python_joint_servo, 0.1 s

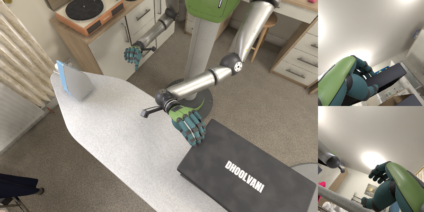R joints -17 4 12 100 143 -52 -127, 461 -206 920, 87 47 -14, 12 6 99, 52, tips 15 14 124, 21 80 125, 4 81 125, -13 80 122, -28 83 109. L joints 50 3 -48 53 102 93 -92, 729 226 1066, 49 84 -22, -13 -18 -97, 23, tips 16 -30 124, 20 -67 126, 4 -67 126, -13 -67 121, -28 -65 109. Camera 900 217 1588, -39 -25 -89, -51 86 -2
right.servo_j([-0.299, 0.068, 0.204, 1.737, 2.488, -0.904, -2.213])
right.gripper.move(0.052)
right.move_thumb(0.015, 0.014, 0.124)
right.move_index(0.021, 0.080, 0.125)
right.move_middle(0.004, 0.081, 0.125)
right.move_ring(-0.013, 0.080, 0.122)
right.move_little(-0.028, 0.083, 0.109)
left.servo_j([0.871, 0.047, -0.835, 0.921, 1.779, 1.617, -1.614])
left.gripper.move(0.023)
left.move_thumb(0.016, -0.030, 0.124)
left.move_index(0.020, -0.067, 0.126)
left.move_middle(0.004, -0.067, 0.126)
left.move_ring(-0.013, -0.067, 0.121)
left.move_little(-0.028, -0.065, 0.109)

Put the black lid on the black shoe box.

right.servo_j([-0.298, 0.069, 0.204, 1.736, 2.489, -0.905, -2.213])
right.move_thumb(0.015, 0.013, 0.124)
right.move_ring(-0.013, 0.081, 0.122)
right.move_little(-0.027, 0.082, 0.109)
left.servo_j([0.887, 0.032, -0.826, 0.875, 1.780, 1.621, -1.602])
left.gripper.move(0.008)
left.move_thumb(0.017, -0.052, 0.116)
left.move_index(0.020, -0.056, 0.122)
left.move_middle(0.004, -0.059, 0.123)
left.move_ring(-0.012, -0.066, 0.121)
